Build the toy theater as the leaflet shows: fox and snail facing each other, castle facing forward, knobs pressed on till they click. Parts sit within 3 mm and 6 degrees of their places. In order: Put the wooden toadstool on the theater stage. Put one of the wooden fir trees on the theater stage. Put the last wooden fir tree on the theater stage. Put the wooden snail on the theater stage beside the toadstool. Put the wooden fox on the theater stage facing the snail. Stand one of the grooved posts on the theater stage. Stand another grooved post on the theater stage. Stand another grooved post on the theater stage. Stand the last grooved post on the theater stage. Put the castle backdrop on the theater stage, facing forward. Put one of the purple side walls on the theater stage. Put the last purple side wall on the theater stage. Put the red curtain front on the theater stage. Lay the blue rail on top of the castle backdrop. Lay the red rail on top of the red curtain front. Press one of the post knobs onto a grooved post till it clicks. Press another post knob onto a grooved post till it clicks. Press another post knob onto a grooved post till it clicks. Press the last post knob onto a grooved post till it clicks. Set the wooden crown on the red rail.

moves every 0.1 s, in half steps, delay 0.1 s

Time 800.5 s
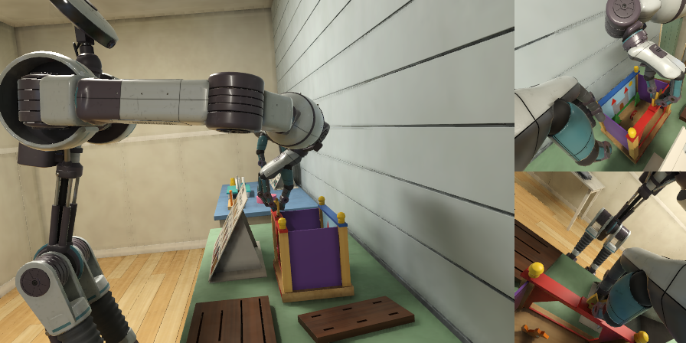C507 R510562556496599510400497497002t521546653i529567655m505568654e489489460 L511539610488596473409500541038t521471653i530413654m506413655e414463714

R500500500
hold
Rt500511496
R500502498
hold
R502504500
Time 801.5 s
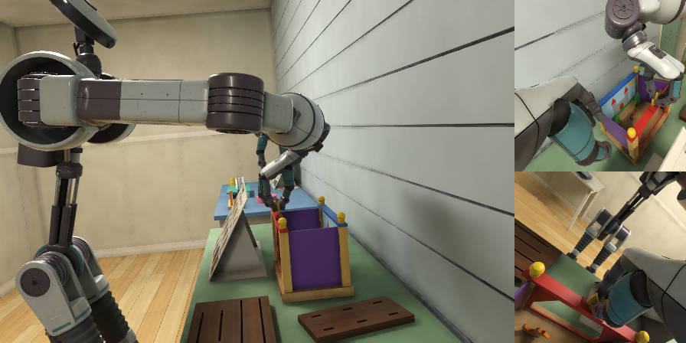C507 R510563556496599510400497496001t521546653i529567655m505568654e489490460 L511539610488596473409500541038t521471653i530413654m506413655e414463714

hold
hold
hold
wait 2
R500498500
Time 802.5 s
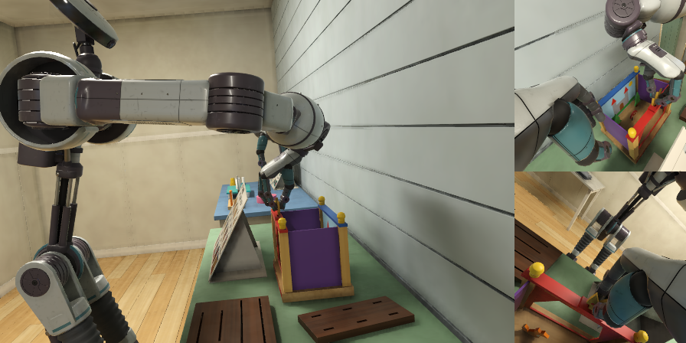C507 R510562556496599510400497497001t521546653i529567655m505568654e489490460 L511539610488596473409500541038t521471653i530413654m506413655e414463714

R502494500498502506500
hold
R500502502
R498504500
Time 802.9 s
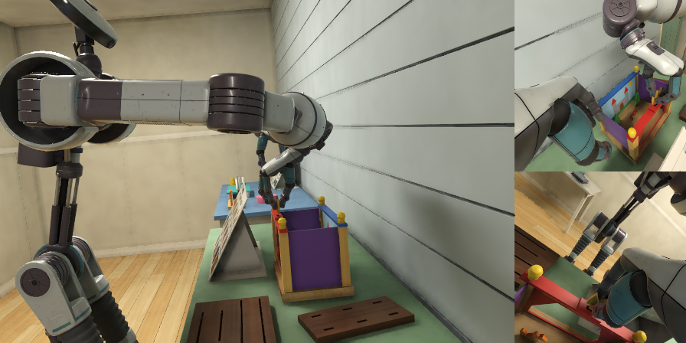C507 R510560556493599509400493498001t521546653i529567655m505568654e490490461 L511539610488596473409500541038t521471653i530413654m506413655e414463714

R498506500
hold
R500504502
hold
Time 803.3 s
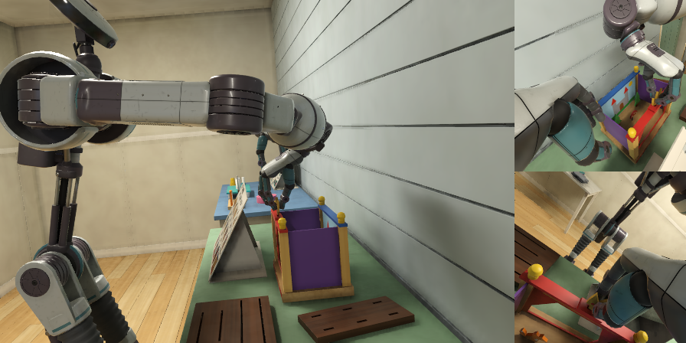C507 R510561556493599509400493497001t521546653i529567655m505568654e490490461 L511539610488596473409500541038t521471653i530413654m506413655e414463714

R500504500
hold
hold
hold
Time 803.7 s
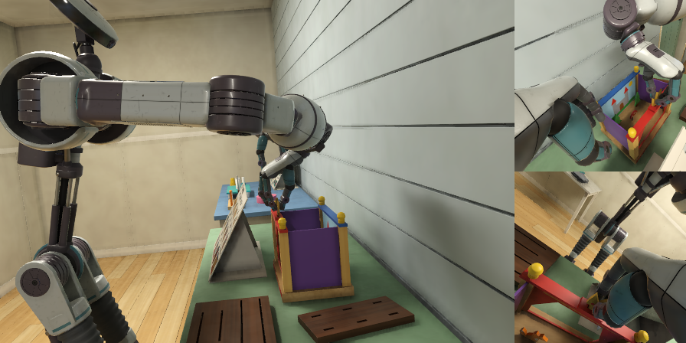C507 R510562556493599509400493497001t521546653i529567655m505568654e490491461 L511539610488596473409500541038t521471653i530413654m506413655e414463714

hold
hold
R498502500
Rt502511497i500492497m501496498
R498502500
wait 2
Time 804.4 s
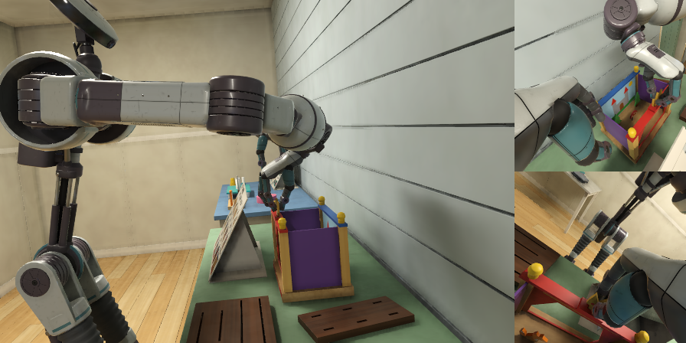C507 R510562556493599509400493497002t521546653i530567655m506568654e490491461 L511539610488596473409500541038t521471653i530413654m506413655e414463714

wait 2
R500502498
hold
R500502500
R500502502
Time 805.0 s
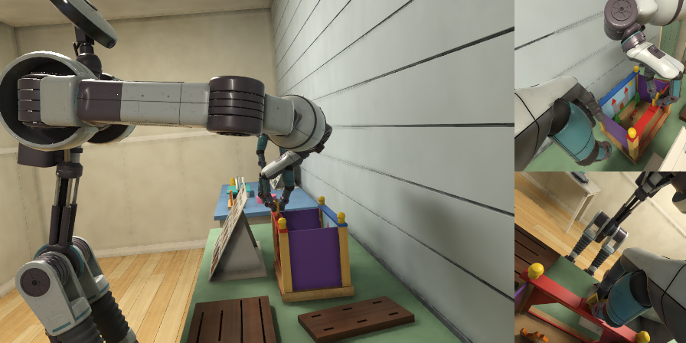C507 R510563556493599509400493497002t521546653i530567655m506568654e489491461 L511539610488596473409500541038t521471653i530413654m506413655e414463714

hold
R500504500
R500504500
R500504500
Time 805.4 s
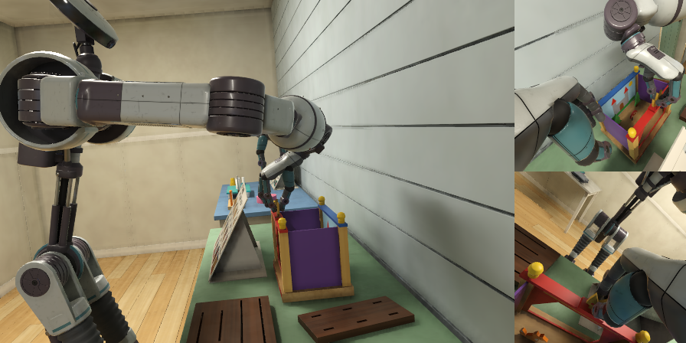C507 R510563556493599509400493497002t521546653i530567655m506568654e490491461 L511539610488596473409500541038t521471653i530413654m506413655e414463714

R500504500
R500506500
R500506500
R500504500
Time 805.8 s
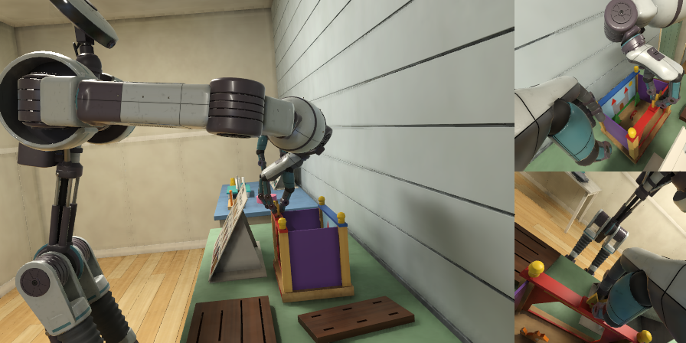C507 R510564556493599509400493497002t521546653i530567655m506568654e489492461 L511539610488596473409500541038t521471653i530413654m506413655e414463714

R500502500
R500504500
R500504500
R500504502
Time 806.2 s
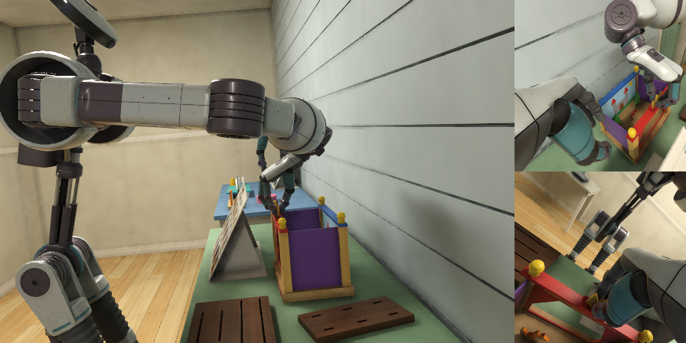C507 R510565556493599509400493497002t521546653i530567655m506568654e489492461 L511539610488596473409500541038t521471653i530413654m506413655e414463714

R500504502
hold
R500504498
hold
